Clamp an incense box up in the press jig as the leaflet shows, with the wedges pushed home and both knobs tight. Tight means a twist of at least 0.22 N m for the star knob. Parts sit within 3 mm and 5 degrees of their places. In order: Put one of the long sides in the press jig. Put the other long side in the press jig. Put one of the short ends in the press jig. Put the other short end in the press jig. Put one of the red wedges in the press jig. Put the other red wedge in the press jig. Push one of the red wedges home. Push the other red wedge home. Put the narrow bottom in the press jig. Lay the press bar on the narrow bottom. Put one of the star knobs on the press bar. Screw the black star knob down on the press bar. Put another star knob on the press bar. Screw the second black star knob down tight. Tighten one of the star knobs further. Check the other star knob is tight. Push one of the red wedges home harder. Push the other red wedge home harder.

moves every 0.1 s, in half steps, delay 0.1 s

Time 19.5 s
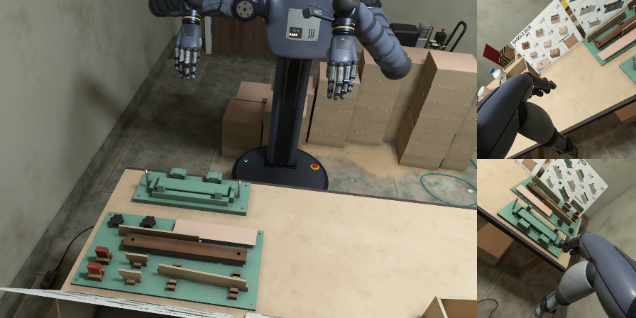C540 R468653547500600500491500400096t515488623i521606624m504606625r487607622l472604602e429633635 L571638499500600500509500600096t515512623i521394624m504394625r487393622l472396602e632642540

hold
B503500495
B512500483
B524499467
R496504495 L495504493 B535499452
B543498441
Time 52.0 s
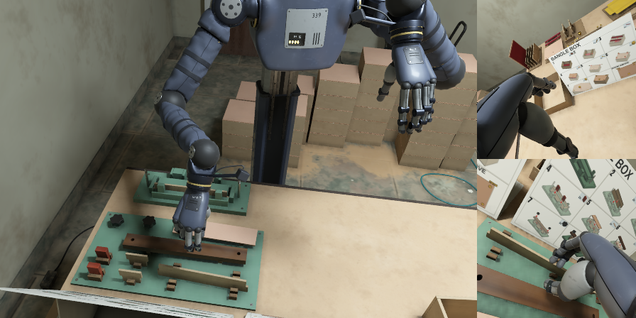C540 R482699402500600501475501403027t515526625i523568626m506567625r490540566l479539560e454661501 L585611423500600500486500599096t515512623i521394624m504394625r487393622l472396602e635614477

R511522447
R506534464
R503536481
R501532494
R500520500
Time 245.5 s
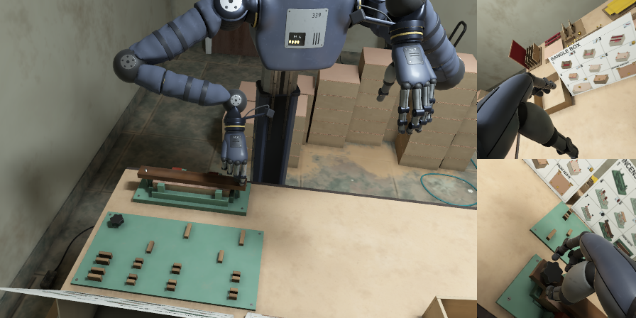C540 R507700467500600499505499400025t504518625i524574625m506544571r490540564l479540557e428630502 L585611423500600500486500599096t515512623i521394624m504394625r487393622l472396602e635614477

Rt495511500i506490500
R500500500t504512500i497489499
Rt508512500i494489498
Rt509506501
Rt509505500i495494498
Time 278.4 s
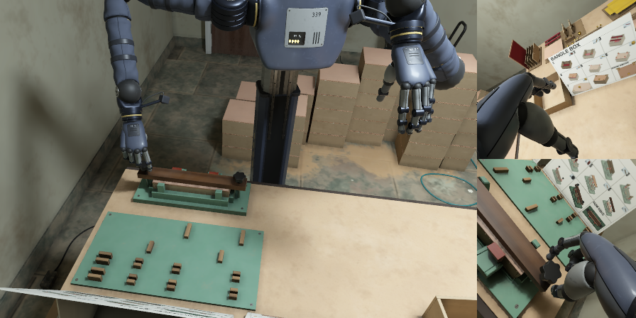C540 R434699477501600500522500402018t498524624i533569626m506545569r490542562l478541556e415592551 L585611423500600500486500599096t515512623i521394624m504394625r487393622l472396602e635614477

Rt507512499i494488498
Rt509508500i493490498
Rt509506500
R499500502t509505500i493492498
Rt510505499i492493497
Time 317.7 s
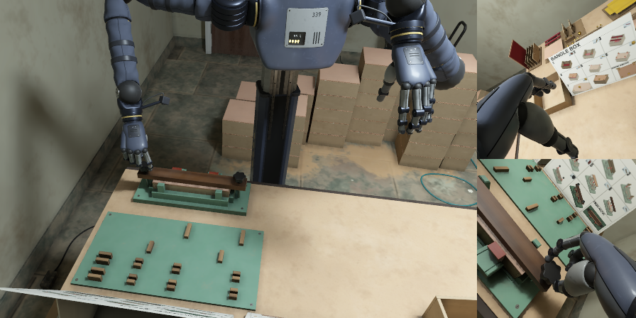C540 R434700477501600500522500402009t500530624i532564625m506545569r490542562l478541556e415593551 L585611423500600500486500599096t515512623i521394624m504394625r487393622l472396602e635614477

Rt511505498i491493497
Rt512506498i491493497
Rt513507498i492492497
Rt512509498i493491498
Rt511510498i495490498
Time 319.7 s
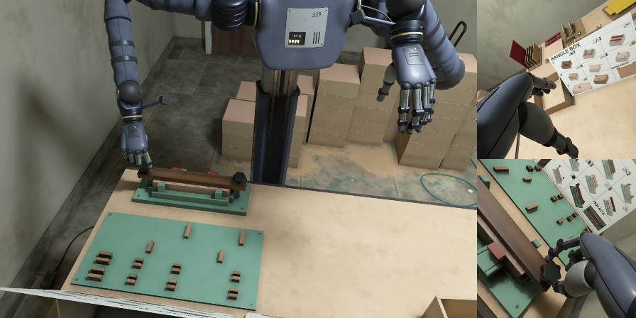C540 R434700476501600500522500402010t501530624i532565626m506545569r490542562l478541556e415593551 L585611423500600500486500599096t515512623i521394624m504394625r487393622l472396602e635614477

Rt512505498i491492497
Rt512506498i491492497
Rt512508498i491491498
Rt511509498i493490498
Rt509510498
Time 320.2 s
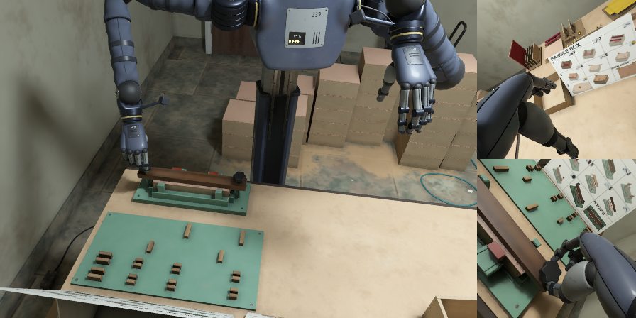C540 R434700476501600500522500402018t511524624i520570625m506545569r490542562l478541556e415593551 L585611423500600500486500599096t515512623i521394624m504394625r487393622l472396602e635614477

Rt504498500i498501500
Rt502495500i499504500
Rt500495500
R502500501t494497500i506503500
Rt486501500i514499500
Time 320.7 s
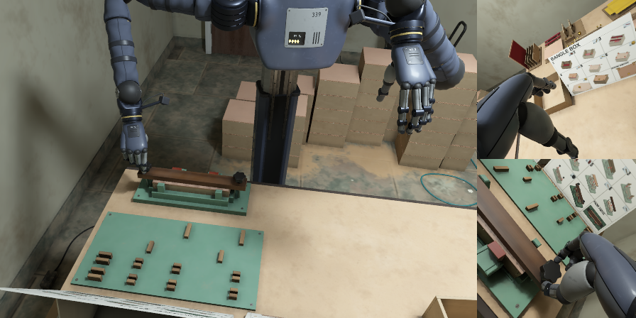C540 R434700477501600500522500402024t518520624i514573626m506545569r490542562l478541556e415593551 L585611423500600500486500599096t515512623i521394624m504394625r487393622l472396602e635614477

Rt481506500i518494500
Rt484509499i514492499
Rt493510499i506491499
R500500500t503511499i498490498
Rt508511500i494488498
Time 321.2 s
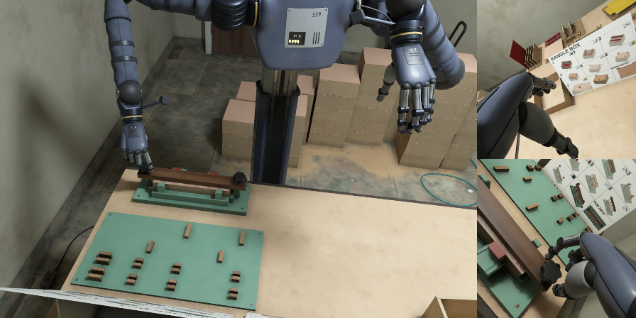C540 R434700477501600500522500402014t497527624i534567625m506545569r490542562l478541556e415593551 L585611423500600500486500599096t515512623i521394624m504394625r487393622l472396602e635614477

Rt509507500i494490498
Ri494491498
Rt509505500i493492498
Rt510504499i491493497
Rt512505498i491493497
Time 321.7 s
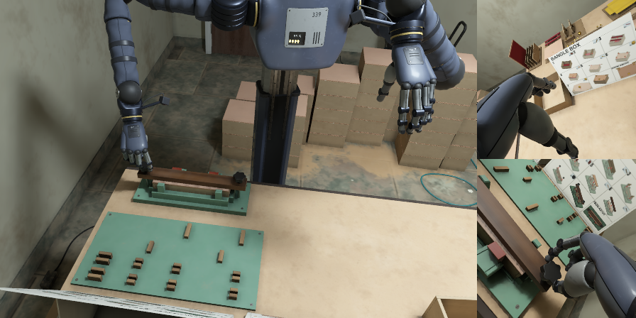C540 R434700476501600500522500402011t501530624i531565626m506545569r490542562l478541556e415593551 L585611423500600500486500599096t515512623i521394624m504394625r487393622l472396602e635614477

Rt513506498i491492497
Rt512507498i491491497
Rt511508498i492490498
Rt509509498
Rt505499500i497500500
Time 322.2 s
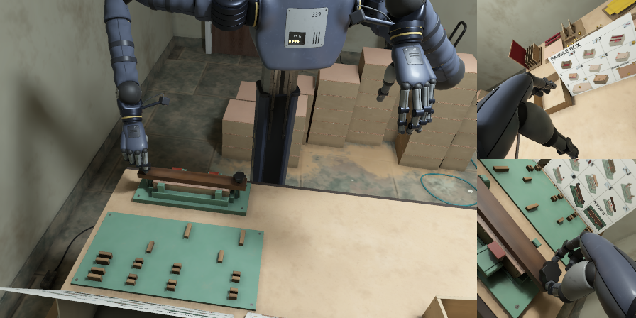C540 R434700476501600500522500402018t513524624i518570625m506545569r490542562l478541556e415593551 L585611423500600500486500599096t515512623i521394624m504394625r487393622l472396602e635614477

Rt503496500i498503500
Rt502495500i499504500
Rt497496500i503503500
Rt489499500i511500500
Rt482504500i517496500
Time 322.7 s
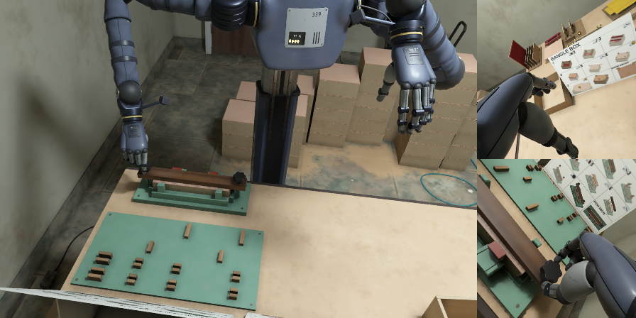C540 R434700477501600500522500402025t518520624i515574626m506545569r490542562l478541556e415593551 L585611423500600500486500599096t515512623i521394624m504394625r487393622l472396602e635614477

Rt482507500i517493500
Rt489509499i509492499
Rt499510500i500490499
Rt506512499i494488498
Rt508511499i493488497
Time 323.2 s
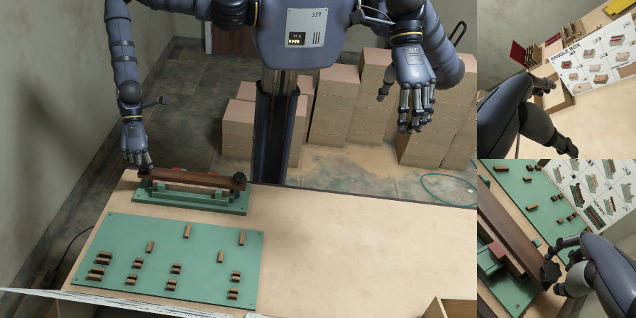C540 R434700477501600500522500402013t498528624i534567625m506545569r490542562l478541556e415593551 L585611423500600500486500599096t515512623i521394624m504394625r487393622l472396602e635614477

Rt509507500i494490498
Rt510506499i494491497
Rt511505499i492492497
Rt512505499i491492497
Rt513506498i490491497
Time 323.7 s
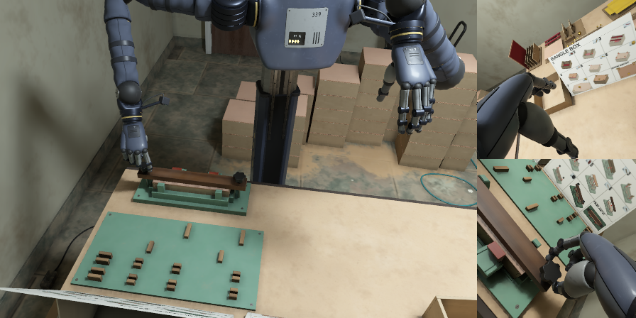C540 R434700476501600500522500402013t501528624i531567626m506545569r490542562l478541556e415593551 L585611423500600500486500599096t515512623i521394624m504394625r487393622l472396602e635614477

Rt514507498i491491497
Rt513509498i492490497
Rt511510498i494489498
Rt508511498
Rt504498500i498501500
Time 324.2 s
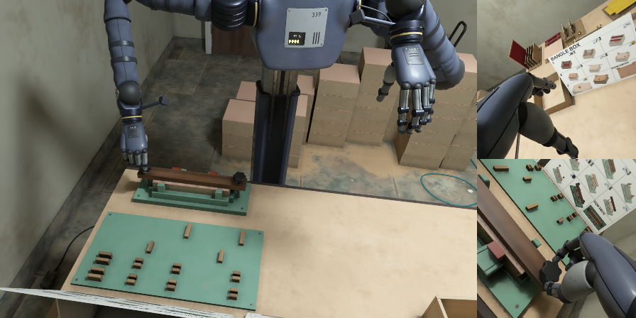C540 R433701477501600500522500402020t515523624i517571625m506545569r490542562l478541556e415593551 L584611423500600500486500599096t515512623i521394624m504394625r487393622l472396602e635614477

Rt502496500i498503500
Rt500496499i501503499
Rt492498500i507501500
Rt485502500i515498500
Rt481506500i518494500
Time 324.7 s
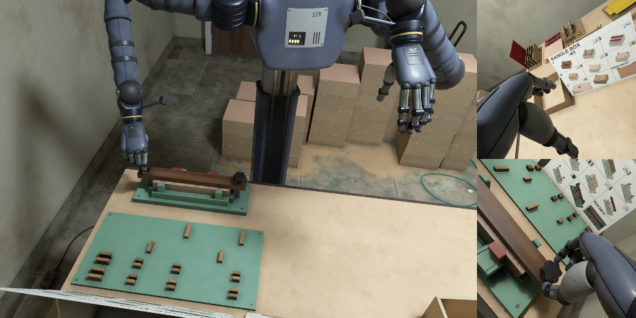C540 R434700477501600500522500402025t516519624i516574625m506545569r490542562l478541556e415593551 L585611423500600500486500599096t515512623i521394624m504394625r487393622l472396602e635614477

Rt486508500i513492500
Rt495510500i504491499
Rt504511499i497489498
Rt508512499i494488497
Rt509507500i494490498
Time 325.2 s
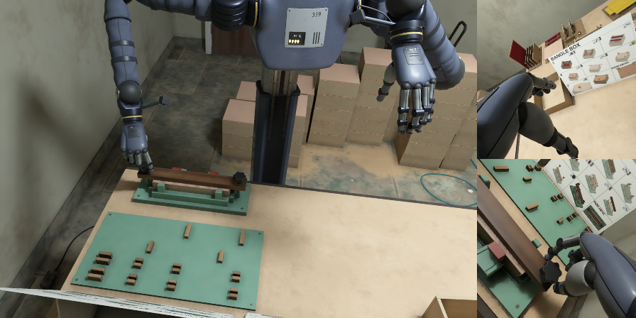C540 R434700476501600500522500402011t499529624i534566625m506545569r490542562l478541556e415593551 L585611423500600500486500599096t515512623i521394624m504394625r487393622l472396602e635614477

Rt508505500i493491498
Rt509504500i493492498
Rt511504499i492492497
Rt512504498i491492497
Rt513505498i491492497
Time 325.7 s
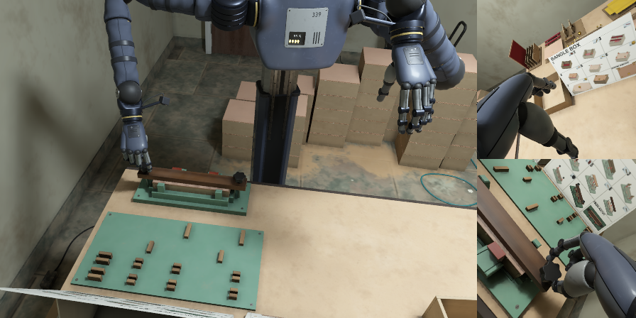C540 R434700476501600500522500402012t503529624i529567626m506545569r490542562l478541556e415593551 L585611423500600500486500599096t515512623i521394624m504394625r487393622l472396602e635614477

Rt513506498i491491497
Rt512508498i493490497
Ri495489498
Rt505498500i497500500
Rt503495500i498503500
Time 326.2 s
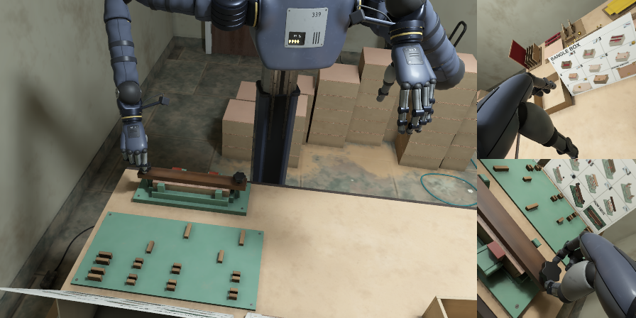C540 R433700476501600500522500402018t515525624i516570625m506545569r490542562l478541556e415593551 L585611423500600500486500599096t515512623i521394624m504394625r487393622l472396602e635614477

Rt502494500i500504500
Rt496496500i505502500
Rt487500500i512499500
Rt482505500i517494500
Rt484508500i516492500
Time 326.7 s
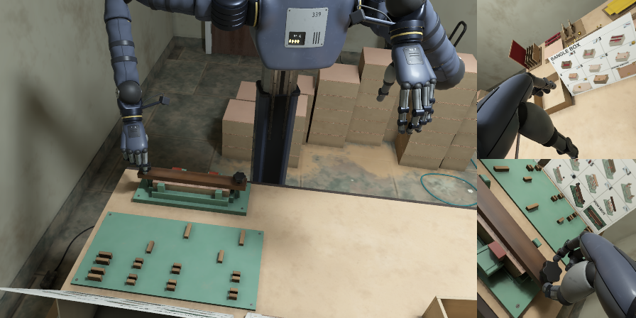C540 R434700477501600500522500402025t512519624i520574626m506545569r490542562l478541556e415593551 L585611423500600500486500599096t515512623i521394624m504394625r487393622l472396602e635614477

R500500500t492509500i508492499
Rt501510500i499490499
Rt507512499i494489497
R500500500t509508500i494490498
hold
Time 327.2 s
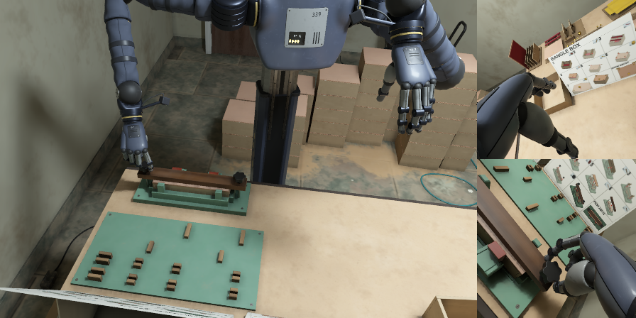C540 R434700477501600500522500402010t499530624i533564626m506545569r490542562l478541556e415593551 L585611423500600500486500599096t515512623i521394624m504394625r487393622l472396602e635614477

Rt508506500i494492498
hold
Rt509506499
Ri494492497
Rt509507499
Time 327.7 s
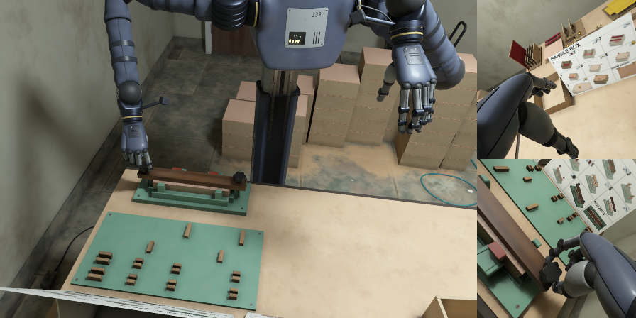C540 R434700477501600500522500402012t501528624i531565626m506545569r490542562l478541556e415593551 L585611423500600500486500599096t515512623i521394624m504394625r487393622l472396602e635614477

Rt509507499i494492497
Ri495492498
Rt502500500i499500500
Rt500498500i501502500
Rt498496500i502503500
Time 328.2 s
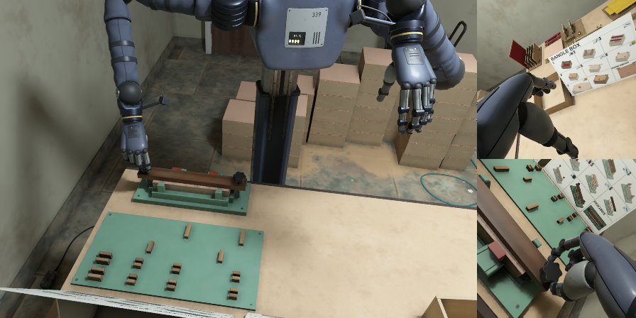C540 R434701477501600500522500402017t503525624i528569626m506545569r490542562l478541556e415593551 L585611423500600500486500599096t515512623i521394624m504394625r487393622l472396602e635614477

Rt498498500i503502500
Rt496500500i504500500
Rt495502500i505497500
Rt495504500i505496500
Rt497505500i502495499
Rt502507500i498493499
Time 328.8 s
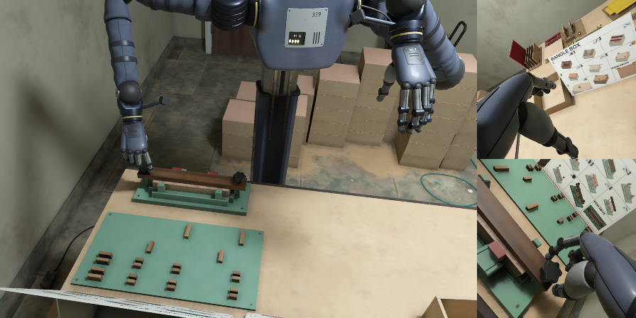C540 R434701477501600500522500402017t498525624i534568626m506545569r490542562l478541556e415593551 L585611423500600500486500599096t515512623i521394624m504394625r487393622l472396602e635614477

Rt507510499i494490498
Rt509510499i493489498
Rt509506500i494490498
hold
hold
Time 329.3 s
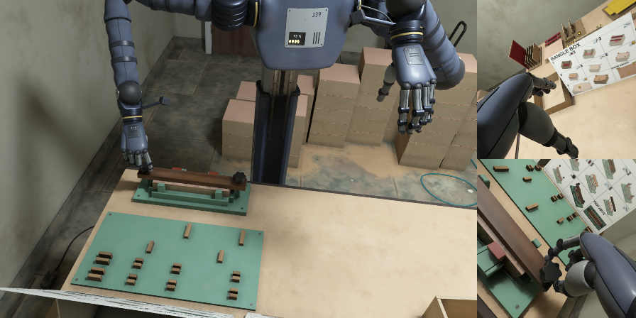C540 R434701476501600500522500402009t500531624i533565626m506545569r490542562l478541556e415593551 L585611423500600500486500599096t515512623i521394624m504394625r487393622l472396602e635614477

Ri494491498
hold
hold
hold
hold
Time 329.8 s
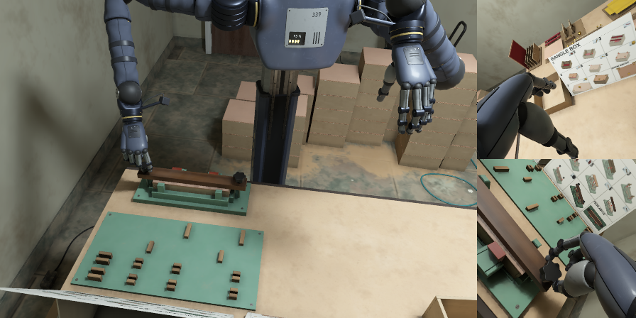C540 R434700476501600500522500402010t500530624i531566626m506545569r490542562l478541556e415593551 L585611423500600500486500599096t515512623i521394624m504394625r487393622l472396602e635614477

hold
Rt505506499i497491497
Rt501500500i500497499
Rt497496500i502501499
Rt499494500i501503499
Rt504492500i496505499
Rt511492500i489506500
Rt516493500i485505500
Rt499500500i501500500
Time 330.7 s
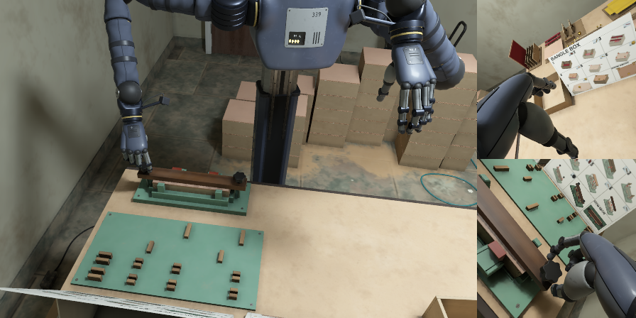C540 R434701477501600500522500402021t503523624i528571625m506545569r490542562l478541556e415593551 L585611423500600500486500599096t515512623i521394624m504394625r487393622l472396602e635614477

Rt500501500i498500500m500499502r500500501
Rt504499500i496501500m500499504r500500502l501498503
Rt508498500m500499504l500499502
Rt506507500i493499500m500499503r500499503l501498503
Rt502506500i497497500
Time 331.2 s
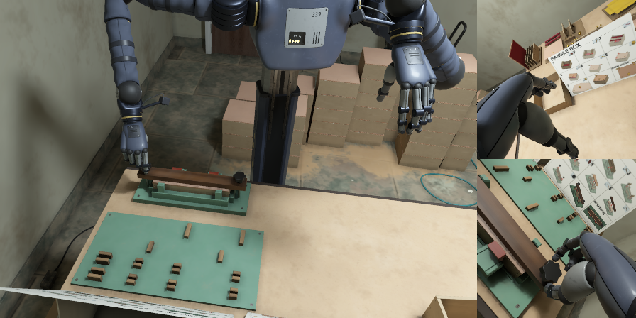C540 R434700477501600500522500402025t513520624i518574625m506544573r490542564l478540558e415593551 L585611423500600500486500599096t515512623i521394624m504394625r487393622l472396602e635614477

Rr500499502
Rt500499500i499496500l500500501
Rt501503499i500498500
Rt501508498i501495499m500500499r500500499l500501499
Rt501513497i501491498m500500497r500500497l501500497
hold
Rt501511498m500500497r500500497l501500497
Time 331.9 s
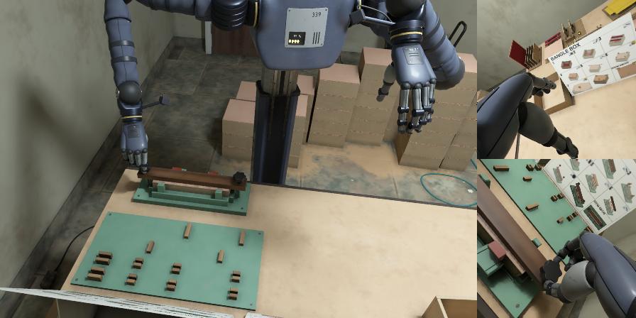C540 R434701477501600500522500402018t515524624i516571625m506543572r490540564l479539558e415593551 L585611423500600500486500599096t515512623i521394624m504394625r487393622l472396602e635614477

Rm500500497r500500497l501500497
Rm500500497
Rm500500497r500500497l500500498
hold
Rm500500497r500501497l500500498
hold
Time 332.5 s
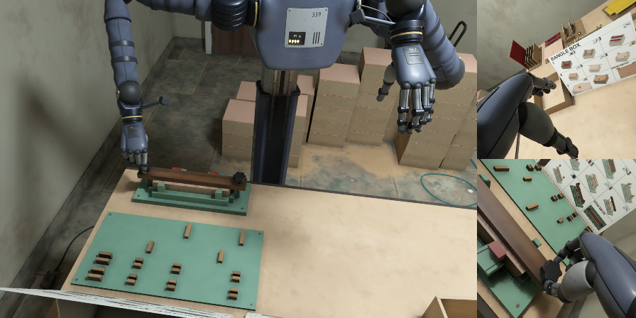C540 R434701477501600500522500402018t515524624i515571625m506543567r490540560l479539554e415593551 L585611423500600500486500599096t515512623i521394624m504394625r487393622l472396602e635614477

hold
Rm500501498r500501498l500501499
hold
hold
Rm500501498r500501499l500501499
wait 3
Rt501507499i501493499m500500501r500500501l500500501
Rt500497500i500503500m500500502r500499502l500499502
Rt499495500i501505500m500500503r500499503
Rt493497500i507504500m500499503l501499502
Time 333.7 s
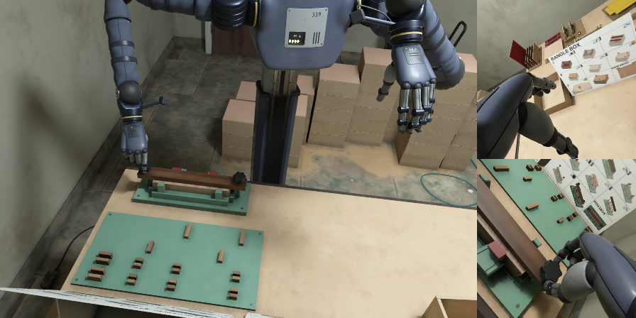C540 R434701477501600500522500402020t514523624i515571625m506545563r490542557l478541552e415593551 L585611423500600500486500599096t515512623i521394624m504394625r487393622l472396602e635614477

Rt485502500i514499500r500500502l501500502
Rt481508500i518492500m500500502
Rt485510499i513490500m500500502r500500502
Rt495511499i505490499l500500501
Rt505512500i497489499
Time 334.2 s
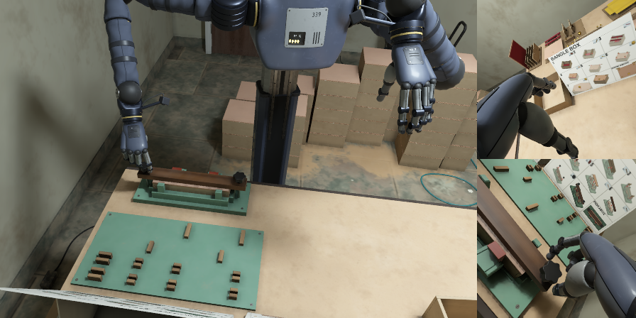C540 R434700477501600500522500402016t495526625i534568625m506545567r490541560l479540554e415593551 L585611423500600500486500599096t515512623i521394624m504394625r487393622l472396602e635614477

Rt510512500i493488497m500500501
Rt510507501i493490498r500500501l500500501
Rt510506500i493491497
Rt511505500i492491497
Rt513504499i491492497
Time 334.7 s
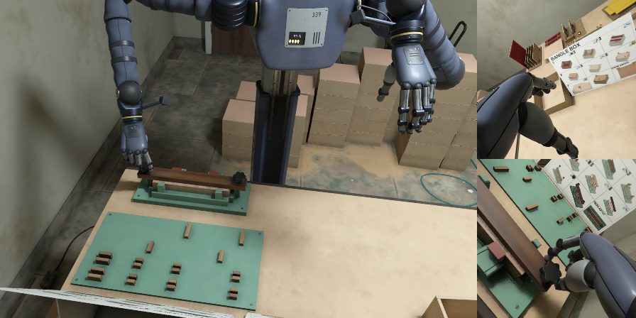C540 R434700476501600500522500402007t497533624i533565626m506544568r490541562l479540556e415593551 L585611423500600500486500599096t515512623i521394624m504394625r487393622l472396602e635614477

Rt514505499i490492497m500500501
Rt515506498i490492497
Rt515507498i491491497
Rt514509497i492489497
Rt512510497i494489497
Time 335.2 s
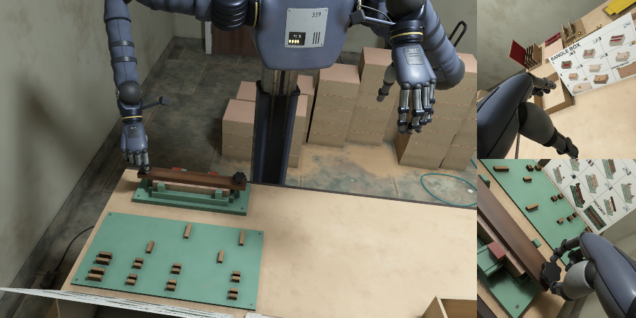C540 R434701476501600500522500402016t506526624i522570626m506544569r490541562l479540556e415593551 L585611423500600500486500599096t515512623i521394624m504394625r487393622l472396602e635614477

Rt507499500i495501500
Rt505496500i498504500
Rt504495500i499505500
Rt498497500i504503500
Rt488500500i512499500
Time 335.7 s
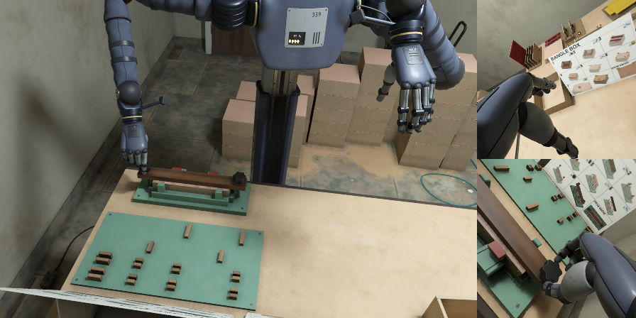C540 R434701477501600500522500402023t516521624i514574625m506545569r490541562l479540556e415593551 L585611423500600500486500599096t515512623i521394624m504394625r487393622l472396602e635614477

Rt480506500i518494500
Rt480510500i517491500
R500500500t489511499i509490499
Rt500512500i500489499
Rt508513500i494488498
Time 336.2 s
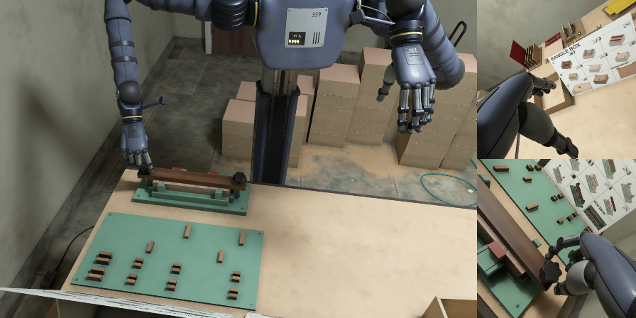C540 R434701477501600500522500402013t494527624i535567625m506545569r490541562l479540556e415593551 L585611423500600500486500599096t515512623i521394624m504394625r487393622l472396602e635614477

Rt510511500i493488498
Rt510506500i493490497
Rt511505500i493491497
Rt512504500i491492497
Rt514504499i491493497
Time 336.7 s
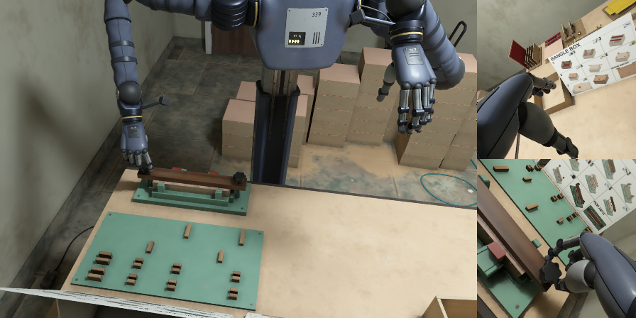C540 R434701476501600500522500402007t497532624i532565625m506545569r490541562l479540556e415593551 L585611423500600500486500599096t515512623i521394624m504394625r487393622l472396602e635614477

Rt515505499i490493497
Rt516505498i491492497
Rt516506498i492492497
Rt515507498i493491498
Rt513508498i496491498
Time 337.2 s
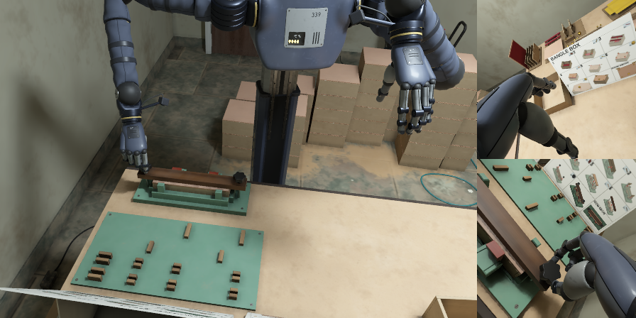C540 R433701476501600500522500403013t505528623i519568625m506545569r490541562l479540556e415593551 L584611423500600500486500599096t515512623i521394624m504394625r487393622l472396602e635614477

Rt509494501i497504501
Rt508492501i499507500
Rt505492501i501507500
Rt495498500i508503500
Rt484504500i516497500
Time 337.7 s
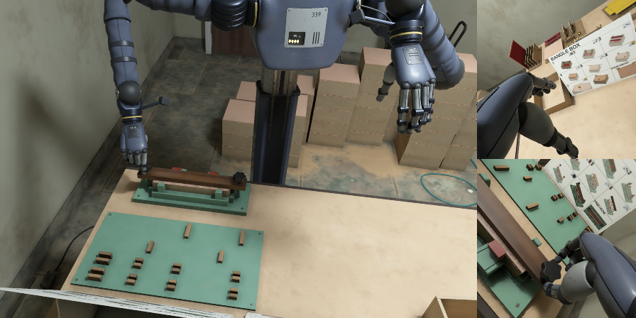C540 R434701477501600500522500403024t515520624i514574625m507545569r490541562l479540556e415593551 L585611423500600500486500599096t515512623i521394624m504394625r487393622l472396602e635614477

Rt480509500i519491500
Rt486511500i513490500
Rt496511500i504490499
Rt506512500i496489498
Rt510512500i493488498
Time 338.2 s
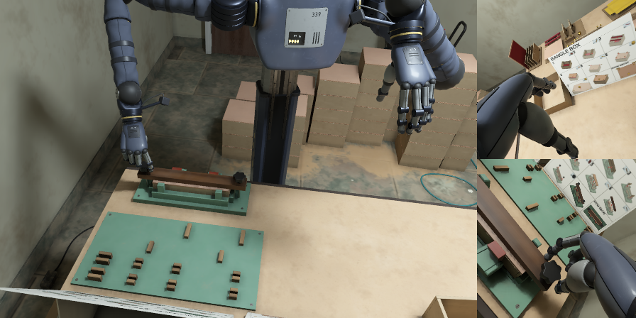C540 R434701477501600500522500402010t494529624i535565625m506545569r490541562l479540556e415593551 L585611423500600500486500599096t515512623i521394624m504394625r487393622l472396602e635614477

Rt510506500i494491498
Ri493492498
Rt510504499i492493497
Rt512504499i491494497
Rt514504499i491494497
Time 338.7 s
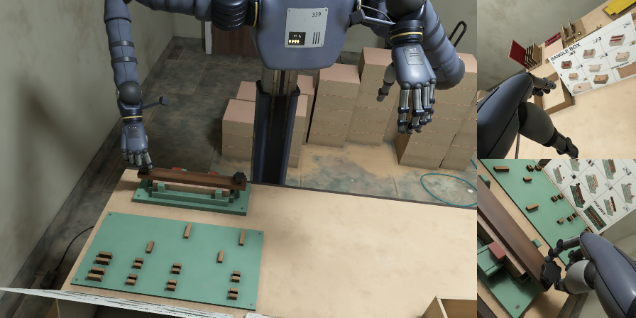C540 R434701476501600500522500403007t498532624i531564625m506545569r490541562l479540556e415593551 L585611423500600500486500599096t515512623i521394624m504394625r487393622l472396602e635614477

Rt516506498i491494497
Rt516507498i491493497
Rt516509498i492491498
Rt514510498i494490498
Rt509498500i495502500
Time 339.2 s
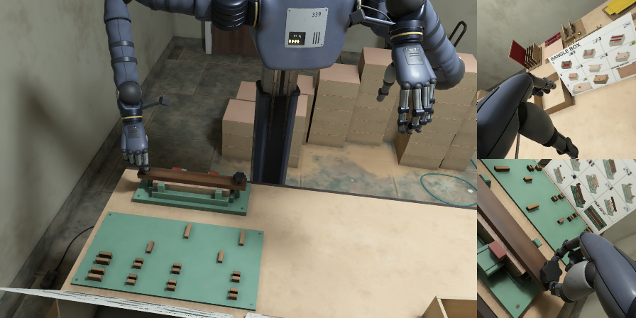C540 R434701477501600500523500403016t507525624i519570625m506545569r490541562l479540556e415593551 L585611423500600500486500599096t515512623i521394624m504394625r487393622l472396602e635614477

Rt508495500i497505500
Rt505495500i498505500
Rt497497500i505503500
Rt486501500i513499500
Rt480507500i519493500
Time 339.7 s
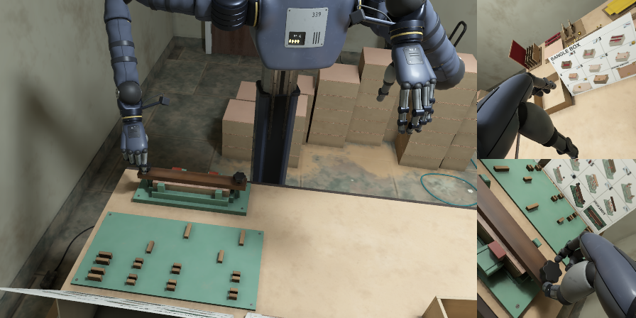C540 R434701477501600500522500402025t515520624i515575625m506545569r490541562l479540556e415593551 L585611423500600500486500599096t515512623i521394624m504394625r487393622l472396602e635614477

Rt482510500i516491500
Rt492511499i508490499
Rt502512500i499489498
Rt509513500i494488497
Rt511508501i493489498
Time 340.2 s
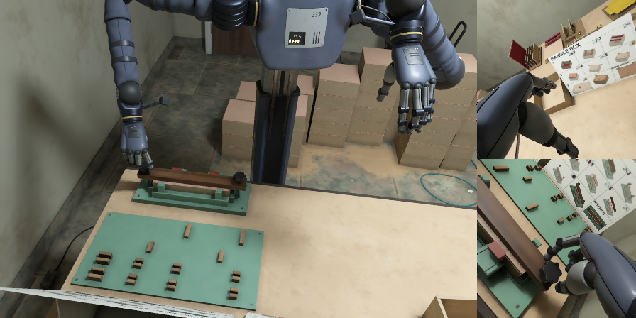C540 R434701476501600500522500402009t495531624i535565625m506545569r490541562l479540556e415593551 L585611423500600500486500599096t515512623i521394624m504394625r487393622l472396602e635614477

Rt510506500i493491498
Rt510505500i492491498
Rt512505499i491492497
Rt514504499i490492497
Rt515504499i490492497
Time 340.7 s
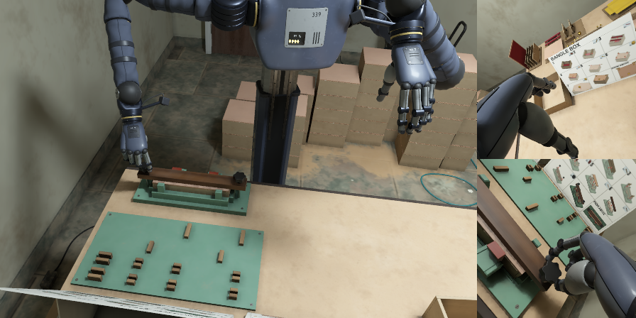C540 R433701476501600500522500402008t498532624i530566626m506545569r490541562l479540556e415593551 L585611423500600500486500599096t515512623i521394624m504394625r487393622l472396602e635614477

Rt517504499i491492497
Rt517505499i492492497
Rt517506499
Rt514494501i495503500
Rt513492501i497505500
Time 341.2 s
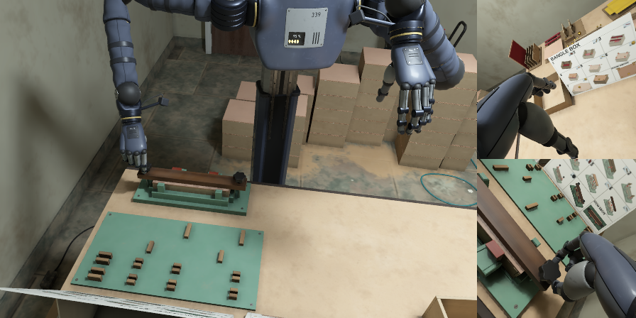C540 R433701476501600500523500403012t504529623i517568625m506545569r490541562l479540556e415593550 L584611422500600500486500599096t515512623i521394624m504394625r487393622l472396602e635614477

Rt512491501i498507500
Rt504496501i502505500
Rt490499500i510501500
Rt481505500i517495500
Rt480510500i519491500
